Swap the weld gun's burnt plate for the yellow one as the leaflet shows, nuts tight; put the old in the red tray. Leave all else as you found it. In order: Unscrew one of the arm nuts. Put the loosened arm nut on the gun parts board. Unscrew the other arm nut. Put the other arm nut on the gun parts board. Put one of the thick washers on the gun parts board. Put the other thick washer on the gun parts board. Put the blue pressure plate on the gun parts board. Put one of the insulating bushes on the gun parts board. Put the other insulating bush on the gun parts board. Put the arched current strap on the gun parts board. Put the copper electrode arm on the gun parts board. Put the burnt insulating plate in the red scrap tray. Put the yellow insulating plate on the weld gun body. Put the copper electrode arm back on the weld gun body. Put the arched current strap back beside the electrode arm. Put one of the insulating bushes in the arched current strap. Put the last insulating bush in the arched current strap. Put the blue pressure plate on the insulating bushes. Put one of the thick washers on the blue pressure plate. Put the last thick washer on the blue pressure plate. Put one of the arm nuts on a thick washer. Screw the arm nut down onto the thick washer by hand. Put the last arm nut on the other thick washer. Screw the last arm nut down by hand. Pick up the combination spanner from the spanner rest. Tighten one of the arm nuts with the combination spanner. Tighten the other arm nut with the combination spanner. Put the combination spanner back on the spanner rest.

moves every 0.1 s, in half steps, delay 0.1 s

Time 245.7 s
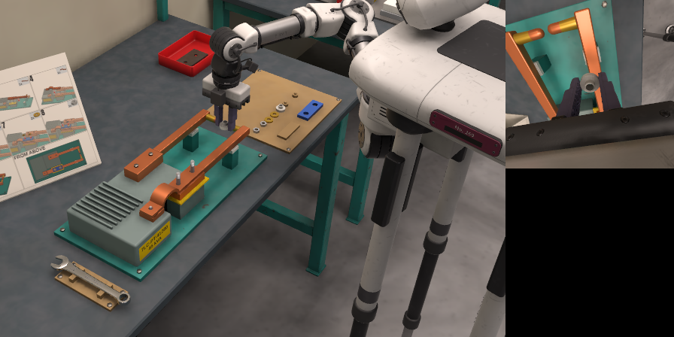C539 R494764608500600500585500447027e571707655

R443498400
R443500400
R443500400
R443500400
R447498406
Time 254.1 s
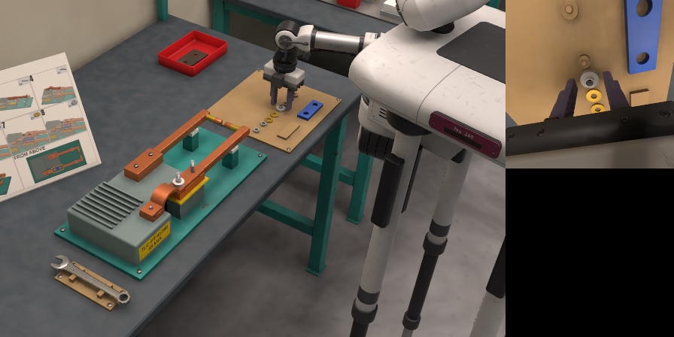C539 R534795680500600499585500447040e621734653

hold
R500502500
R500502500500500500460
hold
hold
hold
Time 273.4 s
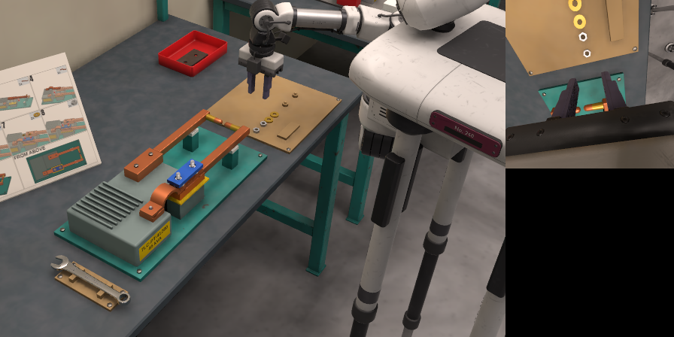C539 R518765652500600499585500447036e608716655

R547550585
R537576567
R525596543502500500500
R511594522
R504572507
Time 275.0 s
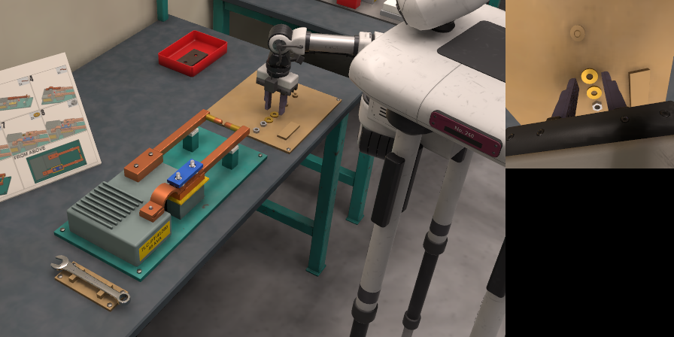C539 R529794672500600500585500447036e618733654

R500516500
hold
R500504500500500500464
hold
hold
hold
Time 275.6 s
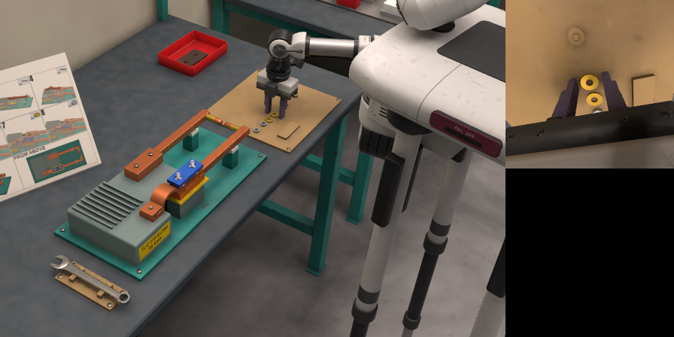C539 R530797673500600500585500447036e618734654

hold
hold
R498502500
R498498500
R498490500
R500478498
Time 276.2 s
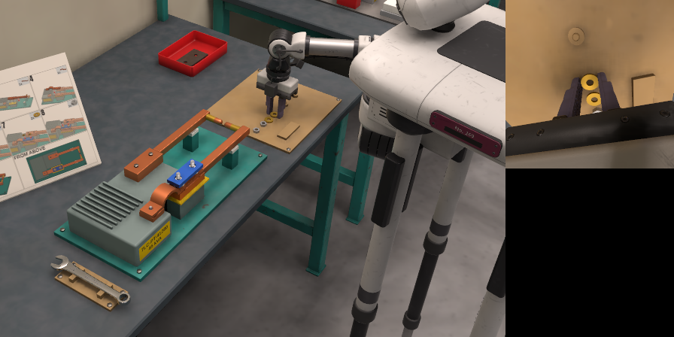C539 R530797673500600500585500447025e618734654

R501464498
R500438500
R498414499
R493398487
R486396475e485452499
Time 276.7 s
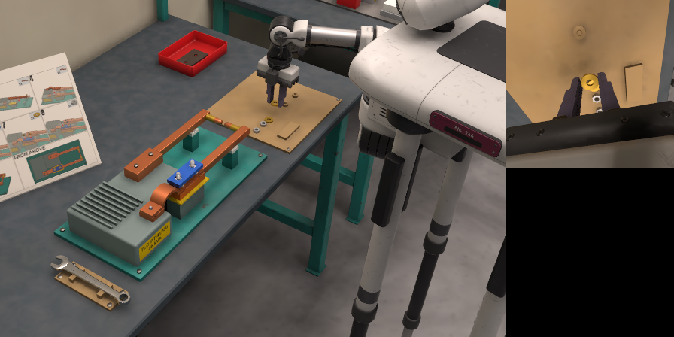C539 R530785673500600500585500447025e618727654

R472410451e476456502
R461430429e466466506
R451458413e457470508
R446482404e449478510
R443496400
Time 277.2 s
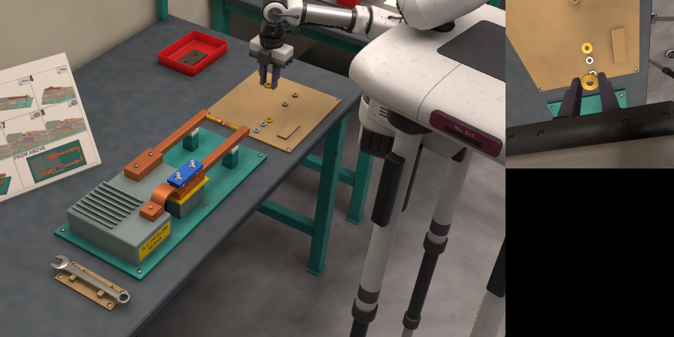C539 R522764659500600501585500447025e611717655

R443500400
R445500400
R445500400
R443500400498500500500
R443500400
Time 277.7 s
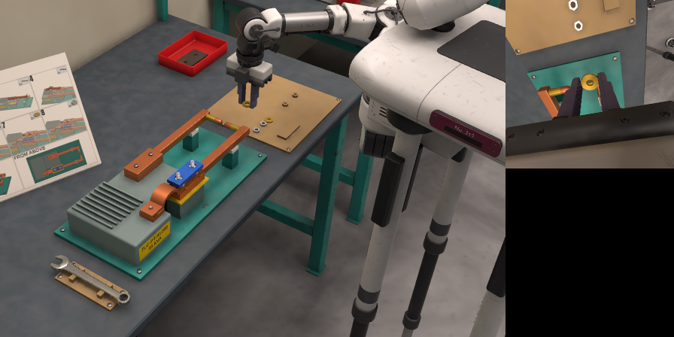C539 R508763633500600501585500447025e594712657

R445500400
R445500400
R445500400
R443500400
R443500400
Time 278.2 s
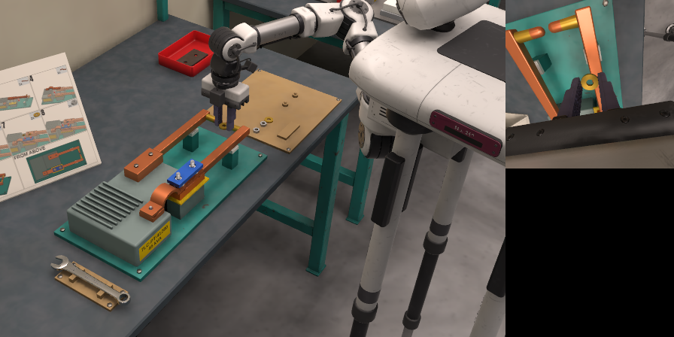C539 R493764608500600500585500447025e570707655

R445498400
R445500400
R445500400
R444500402
R447498406
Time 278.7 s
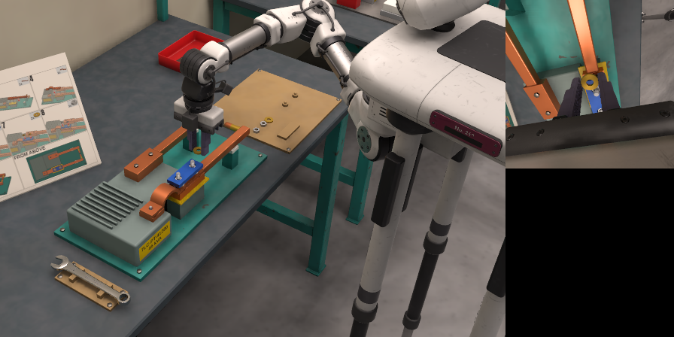C539 R479764582500600500585500447025e544704644

R460498425
R473500449
R486500475
hold
hold
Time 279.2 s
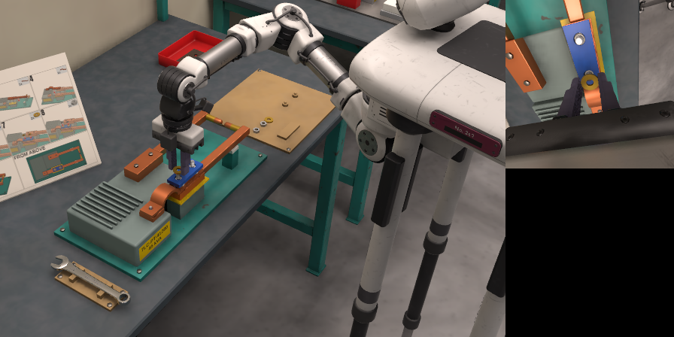C539 R470764565500600500585500447025e529703633

hold
R500504502
R501510504
R501514504
R500514502
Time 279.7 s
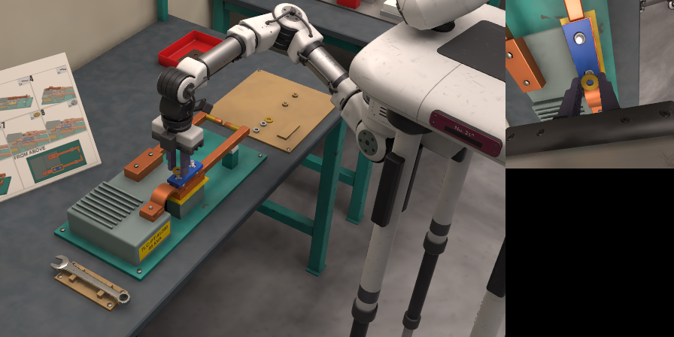C539 R470764566500600500585500447025e529703633

hold
R500504500
hold
hold
R500508500
R500514500
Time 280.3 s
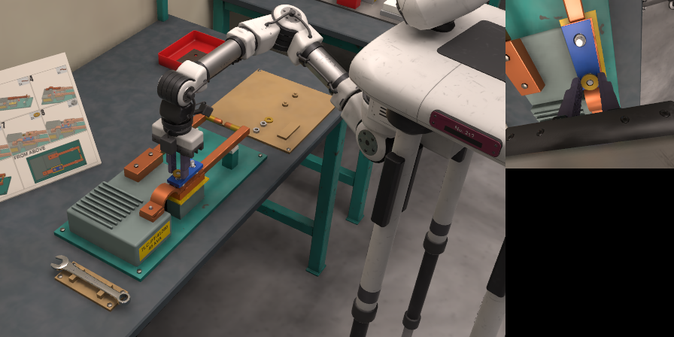C539 R470766566500600500585500447025e529704634

R500516500
R500512500
hold
hold
R500504500500500500511
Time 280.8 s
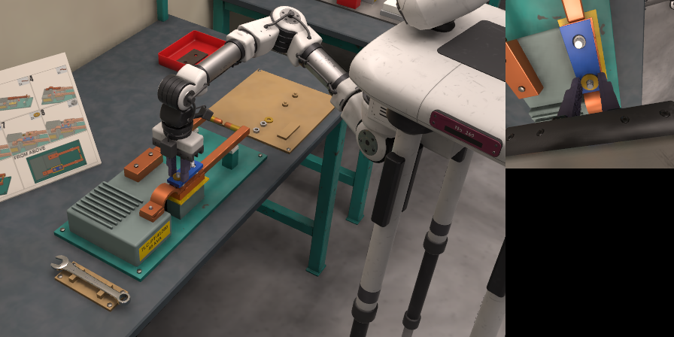C539 R470769566500600500585500447025e529705634

hold
hold
hold
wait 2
R500500500
R500494498
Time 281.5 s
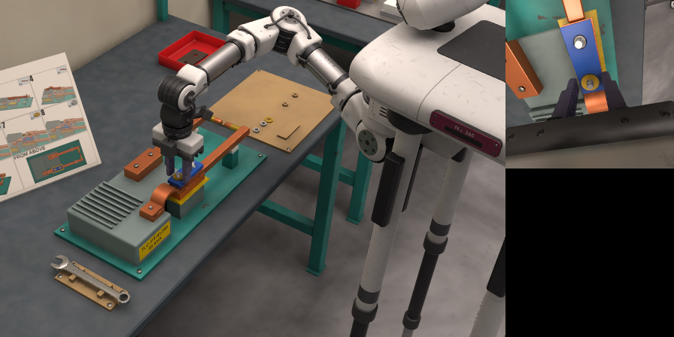C539 R470769566500600500585500447036e529706634

R500484498
R500470500
R510466516
R525470543
R540480573
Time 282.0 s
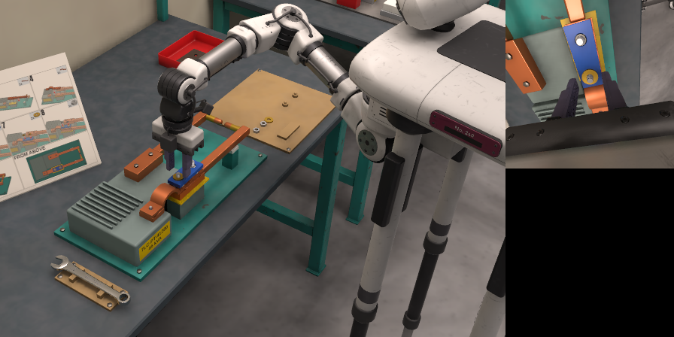C539 R470764567500600500585500447036e530703634

R548492591
R554502598
R557506600
R555506600
R555506602
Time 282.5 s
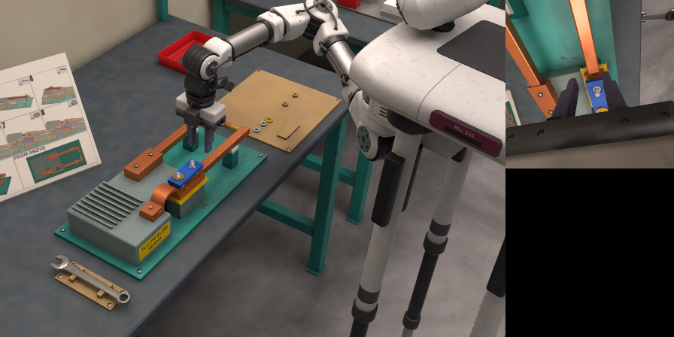C539 R483762589499600500585500447036e552704648

R555506602
R557504600
R557504600
R555504602
R555506602
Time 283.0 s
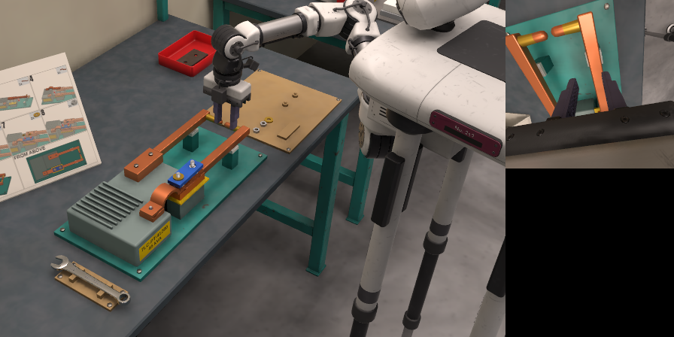C539 R497763615499600500585500447036e578708656

R555506600
R557504600
R555504600
R555508602
R555514600
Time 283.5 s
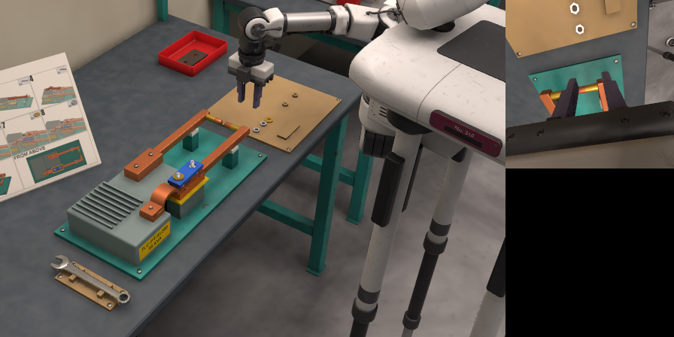C539 R511764640499600500585500447036e600714657

R553528592
R547550584
R536576565
R525596543
R513594522
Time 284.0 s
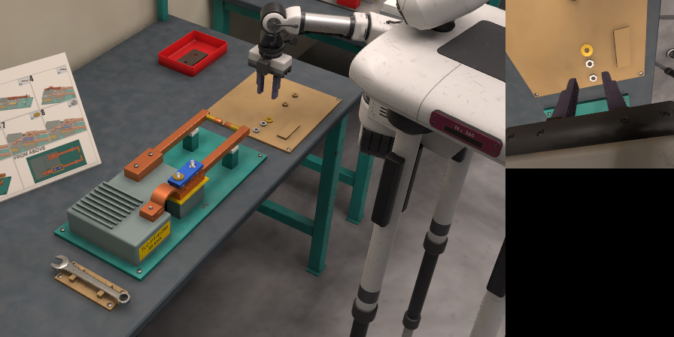C539 R524775663500600499585500447036e614722655

R504572507502500500500
R500542502
R500518500
hold
hold
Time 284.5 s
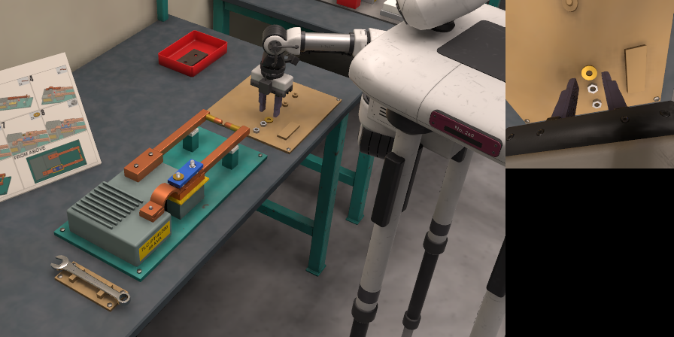C539 R525790665500600500585500447036e615729655

R500504500
R500510500
R500520502
R501526504e496518501
R500528502e500520502
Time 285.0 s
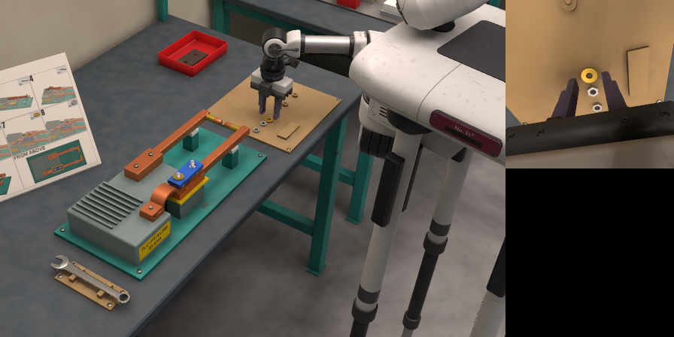C539 R525793665500600500585500447036e615730655

R500524500e500520502
R500514500e502504500
Re500504500
R500502500500500500464
hold
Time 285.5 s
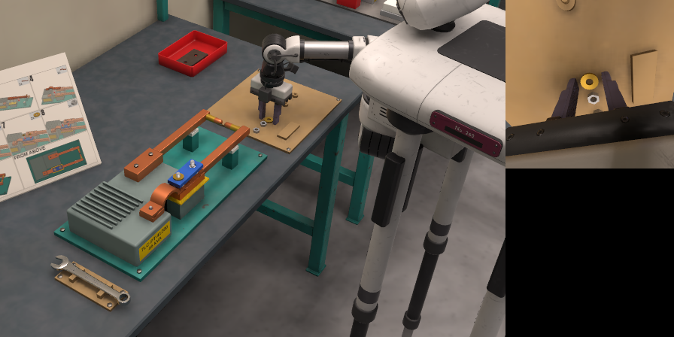C539 R525797666500600500585500447036e615734655

hold
hold
hold
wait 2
R500498502
R500490502
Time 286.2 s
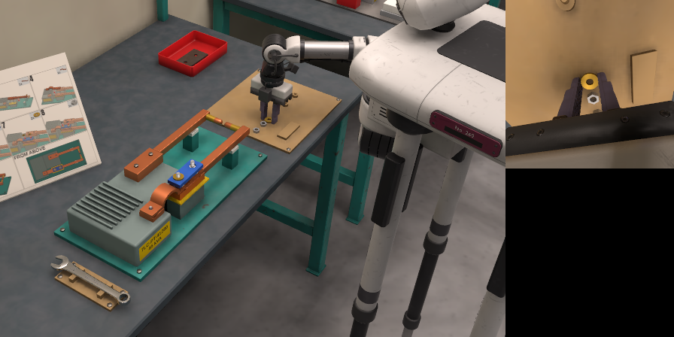C539 R525797665500600500585500447025e615734655

R500478500
R500464498
R500438498
R497412497
R493396489
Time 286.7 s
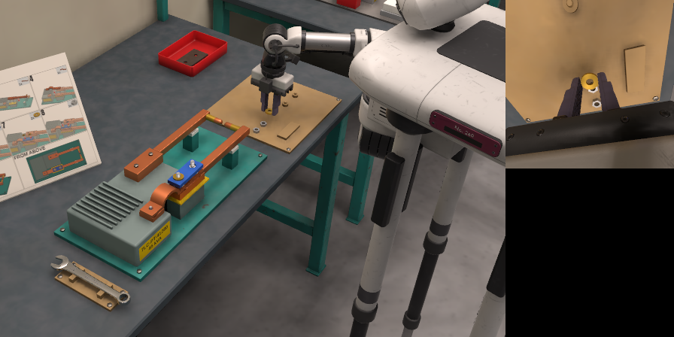C539 R525787666500600500585500447025e615730655

R486394475
R472410449
R460432427
R450462411
R446482404
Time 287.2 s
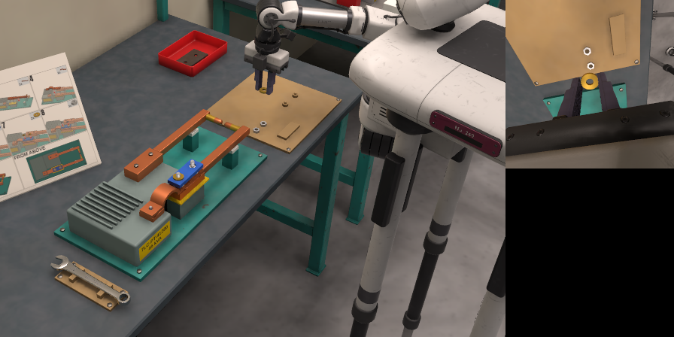C539 R519765654500600501585500447025e610717655

R445494398
R445498398
R445500398
R445502398
R443502398
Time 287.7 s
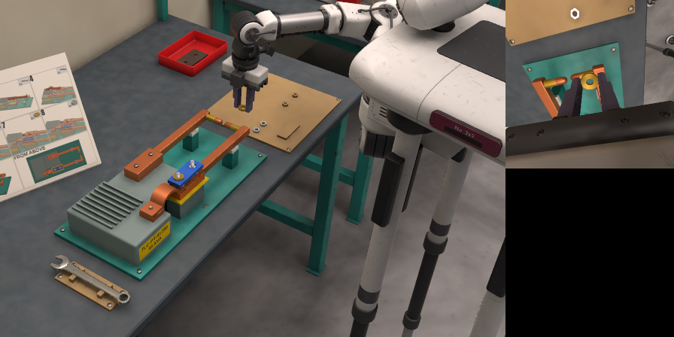C539 R505763628500600501585500447025e592711657

R443500398
R445498400
R445500398
R445500398
R445500398e398494467
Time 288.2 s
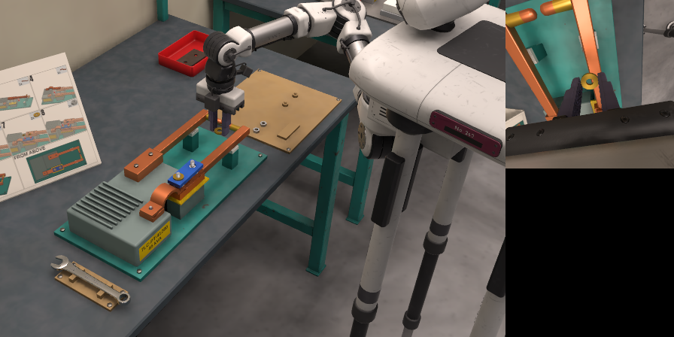C539 R491764602500600501585500447025e568706654

R445498400
R449500405
R459500423
R471500447
R486500475
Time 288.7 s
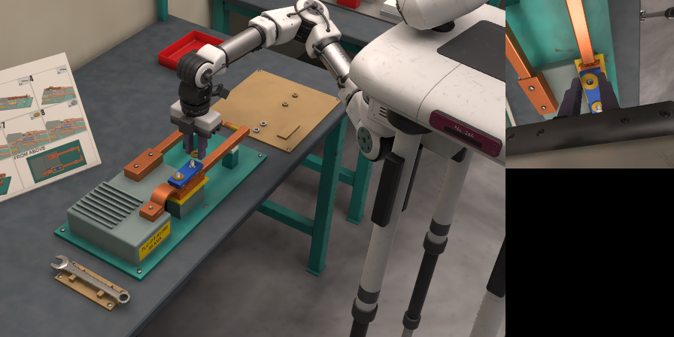C539 R478764579500600501585500447025e543704643

hold
R500498500
hold
hold
hold
R500506500
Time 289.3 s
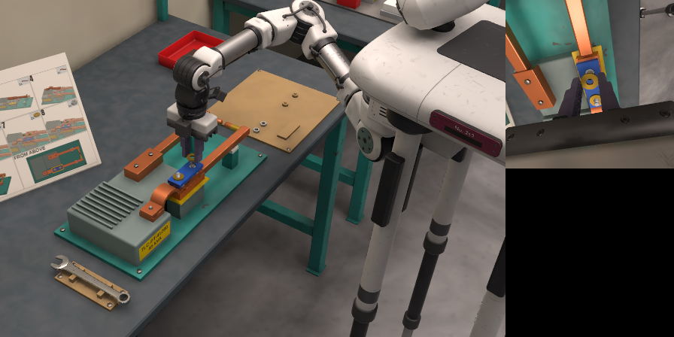C539 R477763577500600500585500447025e540704642

R500512500
R500514500
R500514500
hold
hold
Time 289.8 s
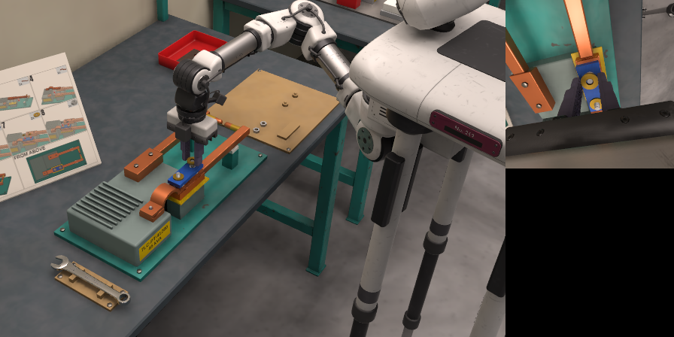C539 R477766577500600500585500447025e540705642

hold
R500508500
R500516500
R500516500
R500512500
R500506500
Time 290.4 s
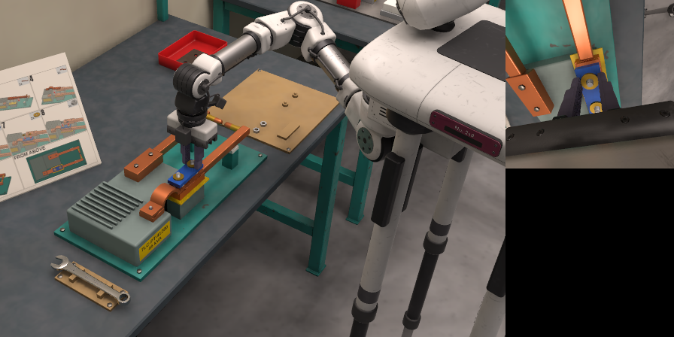C539 R477769577500600500585500447025e540706642

hold
hold
R500504500500500500511
hold
hold
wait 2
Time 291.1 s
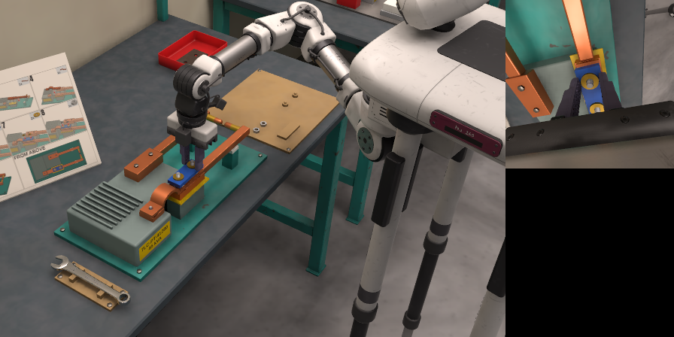C539 R477769577500600500585501447035e540706642

hold
R500500500
R500496500
R500484500
R500470500
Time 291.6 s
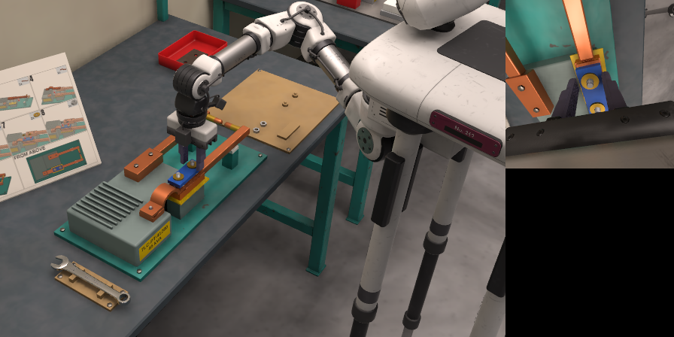C539 R477769577500600500585500447036e540706642

R510466516500496500492
R525470543500488500500
R540480573500480500500
R549494593500474498500
R553504601500472498500
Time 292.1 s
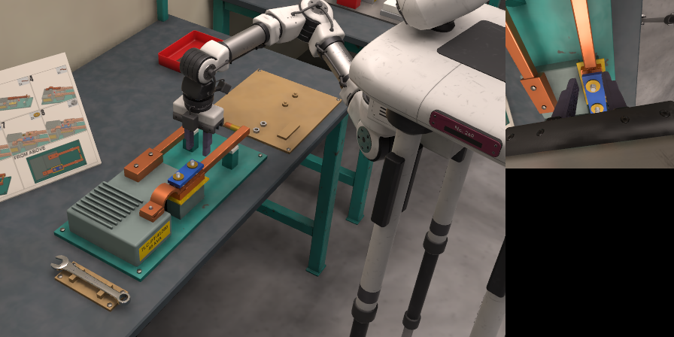C539 R481762585499600500589501454030e548704646

R555506604500472500500
R555506604500472500500
R555506604500472500500
R555506602501472498500
R555508602501472498500
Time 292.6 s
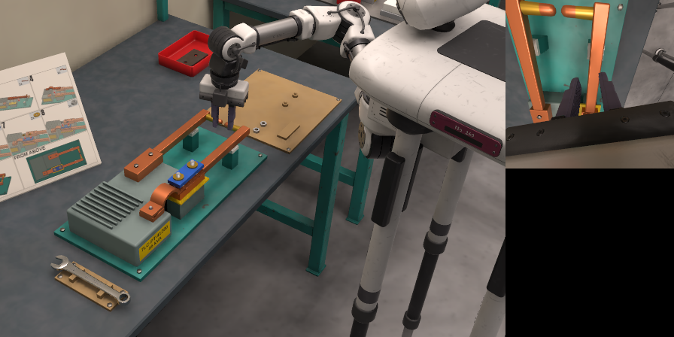C539 R495763612499600499597501477028e574712656

R555506602502472500500
R555506604500472500500
R555508602500470500500
R553512603502470500500
R552526597502468500500
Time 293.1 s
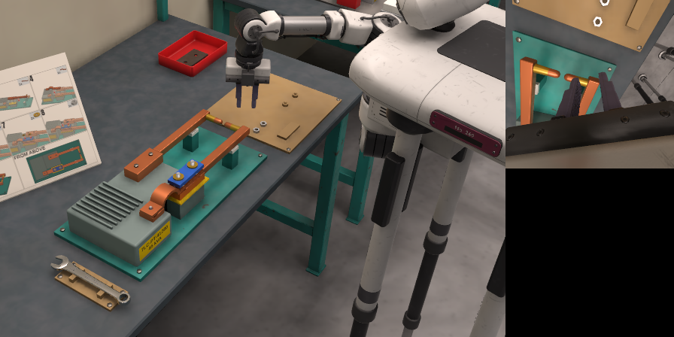C539 R510765638500600499600500503028e597720658

R548546589502464500500
R539572571500464500500
R526594547500464500500
R512594524502470500500
R504572509502480500500
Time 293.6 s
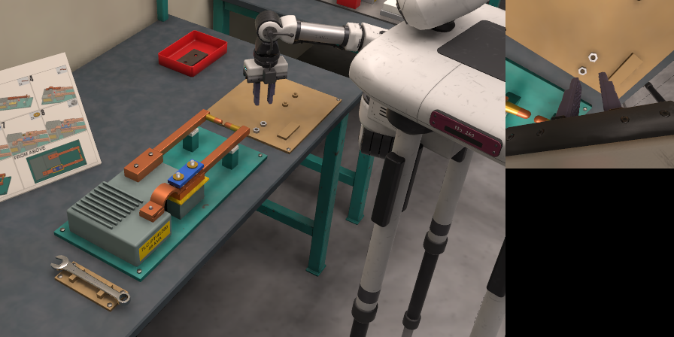C539 R520779658500600499594501533028e610731657

R500542502502488500500
R500518500
hold
hold
R502506500500502500500
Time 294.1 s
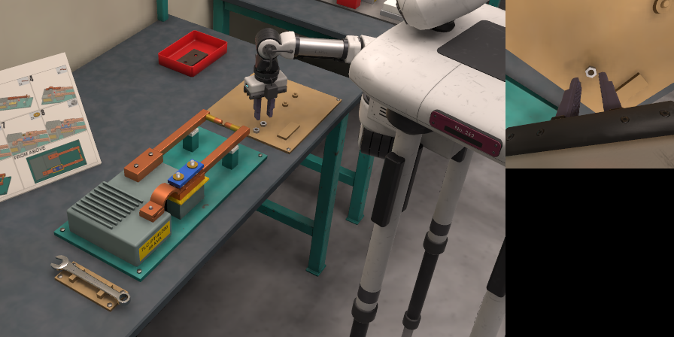C539 R521789659500600500590500543028e611736657

R502514501500504500500
R503524503500506500500
R501530506500508500500
R501532504
R500528502500502500472
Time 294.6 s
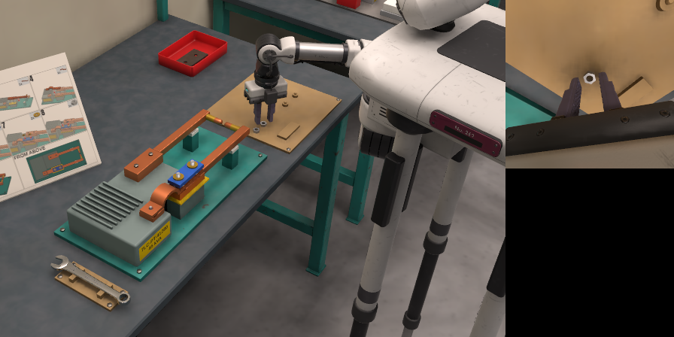C539 R521794660500600500592500538028e612738656

R500518500
hold
hold
hold
hold
hold
